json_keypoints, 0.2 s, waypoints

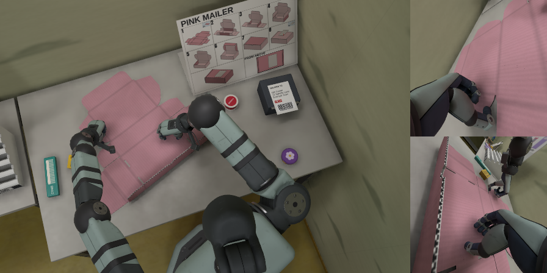R 494 -159 815, 0 -1 -100, 71 70 0, 34, tips 13 16 104, 18 63 105, 3 62 105, -10 63 102. L 661 19 799, -4 4 -100, -73 69 6, 7, tips 14 -11 93, 17 -26 69, 5 -36 62, -8 -34 56. Base. Camera 75 55 2143, 24 -22 -95, -66 -75 0
{"right": {"points": [493.9, -157.9, 934.8, 475.2, -177.4, 814.9, 513.3, -139.7, 814.8], "thumb": [12.6, 16.2, 104.0], "index": [18.0, 62.5, 105.1], "middle": [3.4, 62.3, 105.1], "ring": [-10.4, 62.6, 102.3]}, "left": {"points": [666.5, 15.1, 919.2, 651.5, 28.7, 800.1, 671.2, 10.1, 798.6], "thumb": [14.0, -11.2, 92.8], "index": [16.7, -25.9, 69.4], "middle": [4.8, -36.1, 62.5], "ring": [-8.4, -33.7, 55.8]}, "base": [0.0, 0.0, 0.000]}

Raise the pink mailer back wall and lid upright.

{"right": {"points": [492.7, -157.0, 921.6, 469.7, -180.0, 802.7, 509.2, -140.5, 800.6], "thumb": [12.7, 16.1, 104.0], "index": [20.4, 68.2, 106.2], "middle": [3.3, 61.4, 105.2], "ring": [-10.4, 62.5, 102.3]}, "left": {"points": [665.0, 12.4, 919.9, 654.0, 25.4, 800.4, 672.5, 7.9, 799.5], "thumb": [14.8, -13.6, 91.6], "middle": [4.8, -36.0, 62.5], "ring": [-8.4, -33.7, 56.0]}, "base": [0.0, -0.1, 0.000]}
